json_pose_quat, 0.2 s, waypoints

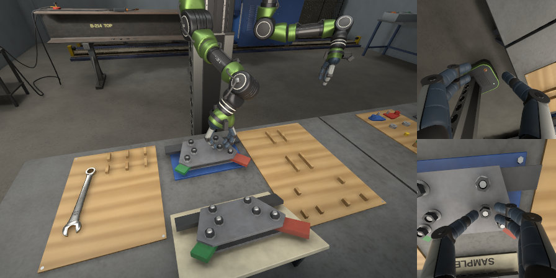R 570 -167 58, -1 4 -100, -1 100 4, 27, tips 0 -23 145, 12 21 146, -12 22 146. L 349 453 164, -1 0 -100, 83 -56 0, 55, tips 0 37 146, 12 -35 146, -12 -36 146. Base. Camera 1085 -387 537, -73 25 -63, 29 96 4
{"right": {"position": [0.570, -0.167, 0.058], "rotation": [0.003, 0.005, -1.000, -0.021], "gripper": 0.027, "thumb": [0.000, -0.023, 0.145], "index": [0.012, 0.021, 0.146], "middle": [-0.012, 0.022, 0.146]}, "left": {"position": [0.349, 0.453, 0.164], "rotation": [0.001, -0.885, -0.466, 0.003], "gripper": 0.055, "thumb": [0.000, 0.037, 0.146], "index": [0.012, -0.035, 0.146], "middle": [-0.012, -0.036, 0.146]}, "base": [0.000, 0.000, 0.000]}

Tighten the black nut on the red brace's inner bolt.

{"right": {"position": [0.569, -0.168, 0.058], "rotation": [0.005, 0.311, -0.950, -0.017], "thumb": [0.000, -0.022, 0.145], "middle": [-0.012, 0.021, 0.146]}, "left": {"position": [0.349, 0.452, 0.164]}}
